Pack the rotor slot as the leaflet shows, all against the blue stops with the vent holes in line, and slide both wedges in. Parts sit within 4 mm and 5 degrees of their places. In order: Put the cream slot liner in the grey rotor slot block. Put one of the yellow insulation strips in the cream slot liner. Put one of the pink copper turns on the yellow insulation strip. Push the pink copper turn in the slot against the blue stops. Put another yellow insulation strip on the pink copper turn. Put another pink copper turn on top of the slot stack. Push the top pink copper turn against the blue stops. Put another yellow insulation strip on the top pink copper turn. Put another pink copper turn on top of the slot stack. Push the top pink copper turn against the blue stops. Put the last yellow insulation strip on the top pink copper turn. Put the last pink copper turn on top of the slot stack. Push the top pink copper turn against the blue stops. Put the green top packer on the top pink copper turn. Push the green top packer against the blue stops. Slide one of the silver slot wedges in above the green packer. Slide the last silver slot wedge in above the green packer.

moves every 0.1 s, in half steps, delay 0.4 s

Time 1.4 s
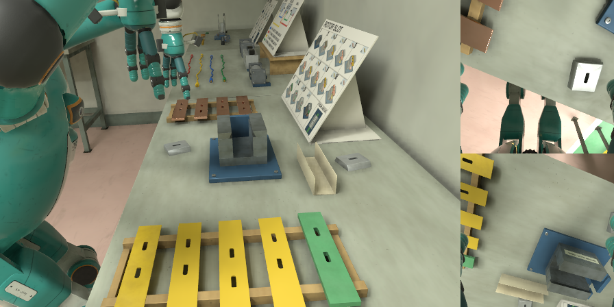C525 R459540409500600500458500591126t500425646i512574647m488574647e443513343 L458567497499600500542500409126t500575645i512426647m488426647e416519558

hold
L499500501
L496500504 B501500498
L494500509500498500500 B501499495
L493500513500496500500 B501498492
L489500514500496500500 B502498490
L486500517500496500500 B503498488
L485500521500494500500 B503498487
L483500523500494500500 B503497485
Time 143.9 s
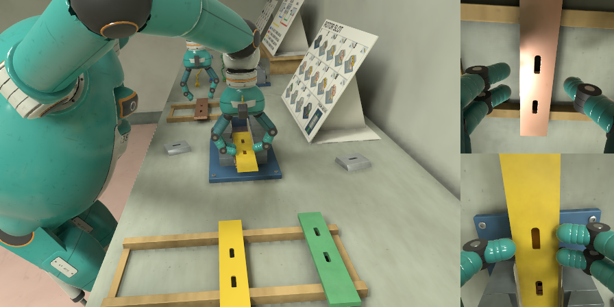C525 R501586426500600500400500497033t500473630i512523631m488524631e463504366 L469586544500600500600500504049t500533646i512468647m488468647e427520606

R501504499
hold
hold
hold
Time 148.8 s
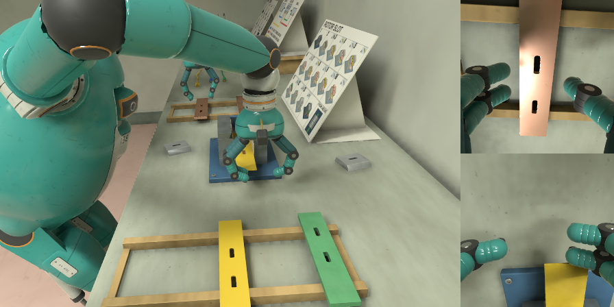C525 R508591408500600500400500497049t500466630i512532631m488532631e458509358 L469586544500600500600500504049t500533646i512468647m488468647e427520606

R500500520
R500500520
R500500517
R500500514
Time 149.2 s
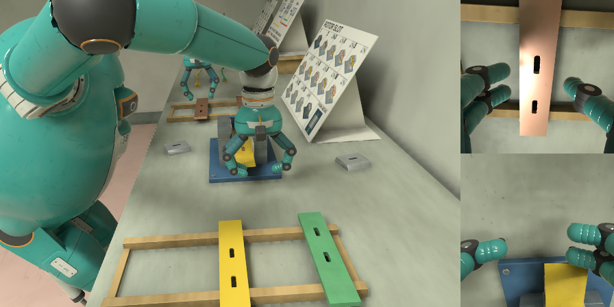C525 R508591413500600500400500497049t500466630i512532631m488532631e460508361 L469586544500600500600500504049t500533646i512468647m488468647e427520606

R499500513
R500500511
R500500508
R499500507
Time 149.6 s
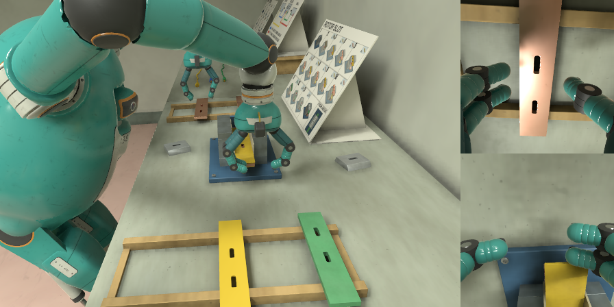C525 R508590417500600500400500497049t500466630i512532631m488532631e462507364 L469586544500600500600500504049t500533646i512468647m488468647e427520606

R500500506
hold
hold
hold
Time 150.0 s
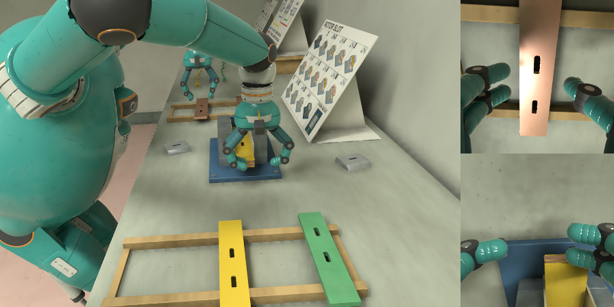C525 R508590419500600500400500497049t500466630i512532631m488532631e463506365 L469586544500600500600500504049t500533646i512468647m488468647e427520606

R499500496 L500502500
R499500490 L500506500
R500498483 L500510500
R501496473 L499514501
R503496460 L499520501
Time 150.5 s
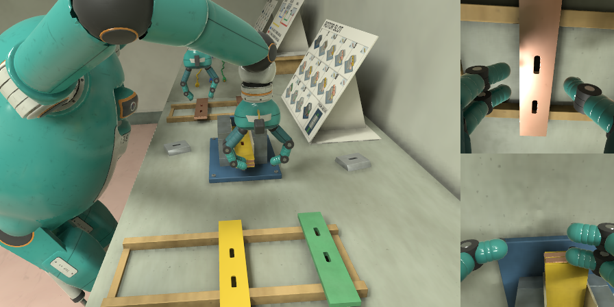C525 R508590420500600500400500497049t500466630i512532631m488532631e463506366 L469586544500600500600500504049t500533646i512468647m488468647e427520606

R503496449e476516465 L497522500
R504496439 L499522499
R502498432 L501522499
R504496428 L500520500
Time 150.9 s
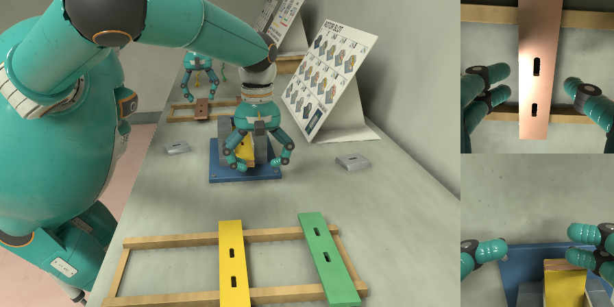C525 R508590416500600500400500497049t500466630i512532631m488532631e461506363 L469588544500600500600500504049t500533646i512468647m488468647e427521606

R505494429 L500516500
R504494431 L500512500
R502494429 L500508500
R500496429
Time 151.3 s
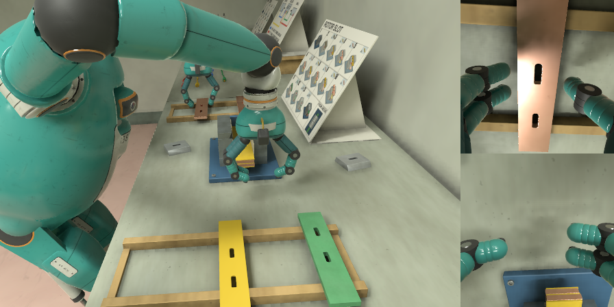C525 R508589402500600500400500497049t500466630i512532631m488532631e453510353 L469593544500600500600500504049t500533646i512468647m488468647e428523606

R500498429
R501500436
R503500446
R501500462
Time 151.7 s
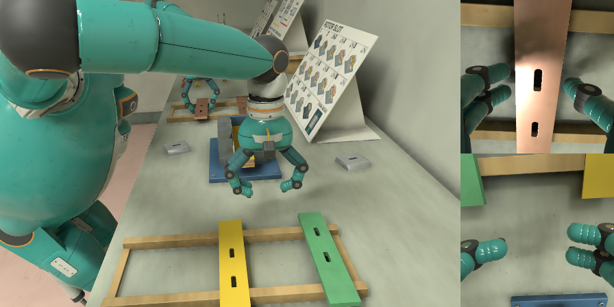C525 R509588388500600500400500496049t500466630i512532631m488532631e448512349 L469595544500600500600500504049t500533646i512468647m488468647e428524606

R498500476
R500500489
hold
hold
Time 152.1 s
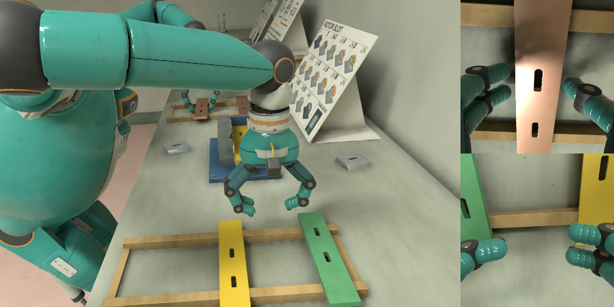C525 R509588374500600500400500497049t500466630i512532631m488532631e442515344 L469595544500600500600500504049t500533646i512468647m488468647e428524606

hold
Lt500491500i500508500m500509500
Lt500497499i500502499m500503499
Lt500488497i500509498m500510498
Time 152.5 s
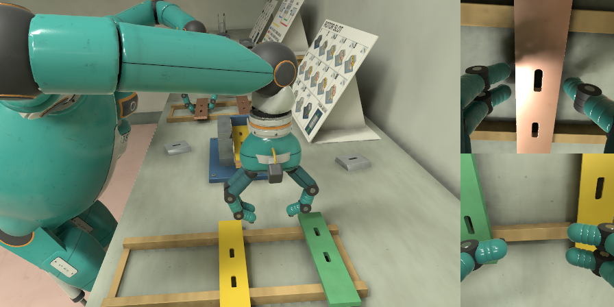C525 R509588371500600500400500497049t500466630i512532631m488532631e441516343 L469595544500600500600500504049t500533646i512468647m488468647e428524606

Lt500499500i500505500m500505500
Lt500501501i500504501m500500501
Lt500493499i500504500m500505499
Lt500481494i500511497m500513496
Lt500471488i500519493m500521492
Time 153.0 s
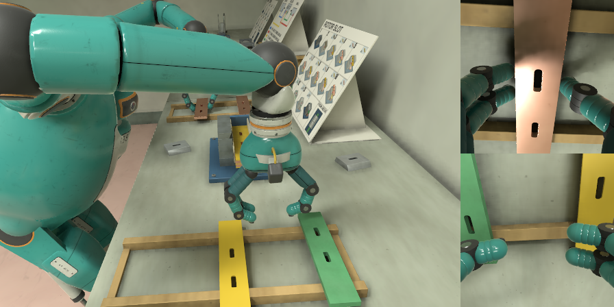C525 R509588371500600500400500497049t500466630i512532631m488532631e441516343 L469595544500600500600500504038t500529645i512474647m488474647e428524606

Lt500473489m500520493
Lt500472489i500521493m500522493
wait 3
L499496499
L500492500
L500490500
L500486500
L500484500
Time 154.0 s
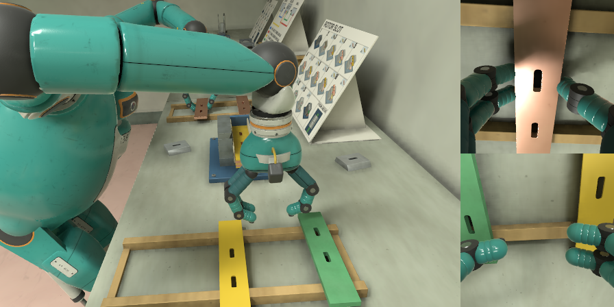C525 R510588371500600500400500497049t500466630i512532631m488532631e441516343 L469595544500600500600500504034t500526645i512475646m488475646e428524606

L500484500
L500482500
L500482500
L500486500
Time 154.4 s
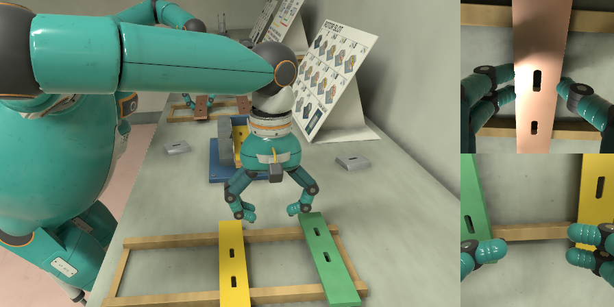C525 R510588371500600500400500497049t500466630i512532631m488532631e441516343 L469593544500600500600500504034t500525645i512475646m488475647e428523606

L500490500
L501492499
hold
hold
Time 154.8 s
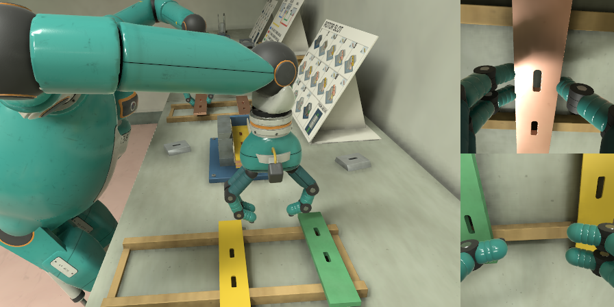C525 R510588371500600500400500497049t500466630i512532631m488532631e441516343 L469590544500600500600500504034t500525645i512475646m488475647e427522606

hold
L500494500500502500500
L500490497500504500500
L503482494500510500500
L503474491500516500500
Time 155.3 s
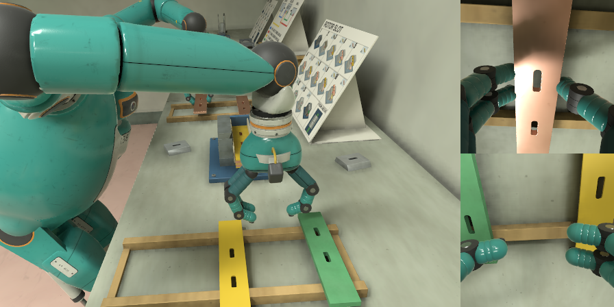C525 R510588371500600500400500497049t500466630i512532631m488532631e441516343 L469590544500600500600500504034t500525645i512475646m488475647e427522606

L504468490500518500500
L506466489500520500500e508482491
L504464487499522501500
L504464487499522501500
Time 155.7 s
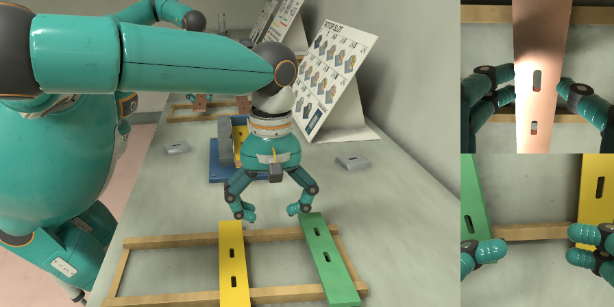C525 R510588371500600500400500497049t500466630i512532631m488532631e441516343 L469587543500600500600500498034t500525645i512475646m488475647e428521605

L506466486500522500500
L507468484500522500500
L507472482500522500500
L507474479500522500500
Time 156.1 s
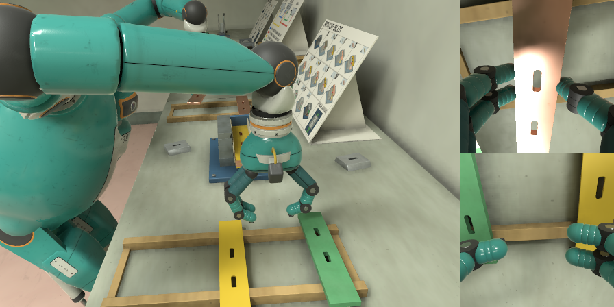C525 R510588371500600500400500497049t500466630i512532631m488532631e441516343 L470580541500600500598500483034t500525645i512475646m488475647e429518604

L508476477499524499500
L508480474500526500500
L511484472500526500500
L515488467500526500500
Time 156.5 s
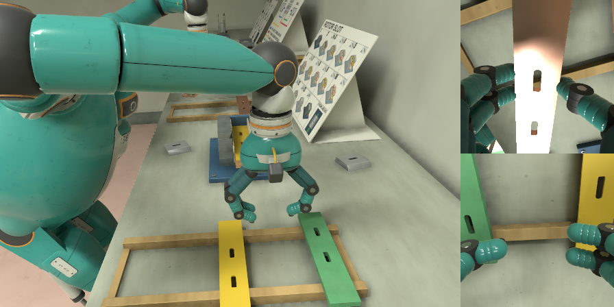C525 R510588371500600500400500497049t500466630i512532631m488532631e441516343 L472574536500600500594500465034t500525645i512475646m488475647e434517601

L515492465500528500500
L515494462500528500500
L517496463499528499500
L515498462499530499500e532498473
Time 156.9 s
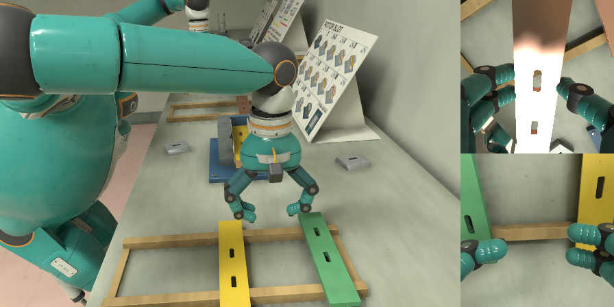C525 R510588371500600500400500497049t500466630i512532631m488532631e441516343 L474570530500600500585500447034t500525645i512475646m488475647e441516597

L517496460499530501500e535500470
L517494460500528500500e535500467
L517496460500528500500e534502469
L515498462500528500500e532502467
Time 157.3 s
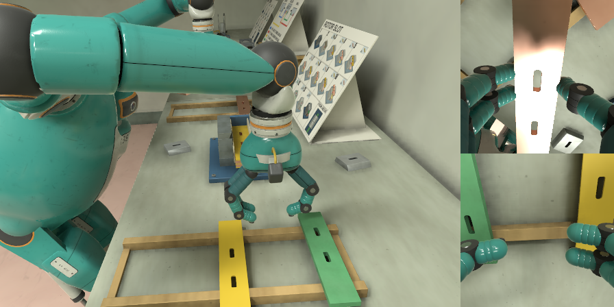C525 R510588371500600500400500497049t500466630i512532631m488532631e441516343 L478570522500600500571500430034t500525645i512475646m488475647e449517591

L517498463499530499500e528504469
L517498463499530499500e528504466
L517496463500528500500e527502467
L517496463500528500500e525500466
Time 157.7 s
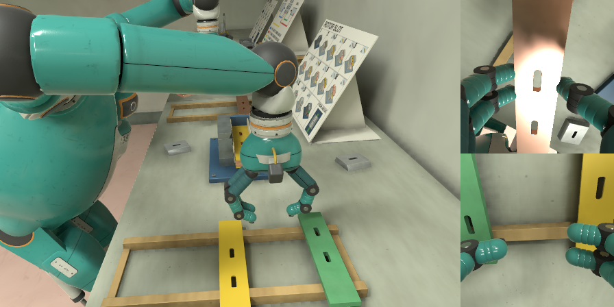C525 R510588371500600500400500497049t500466630i512532631m488532631e441516343 L481570515500600500556500417034t500525645i512475646m488475647e455517586

L517498463500528500500
L515496462500528500500
L514496463500528500500
L514496463499530499500
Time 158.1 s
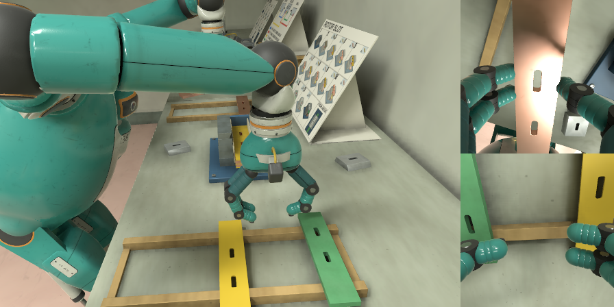C525 R510588371500600500400500497049t500466630i512532631m488532631e441516344 L485570506500600500535500406034t500525645i512475646m488475647e463518577

L513498462500530500500
L511498460500528500500
L510500462500528500500
L510500462500528500500
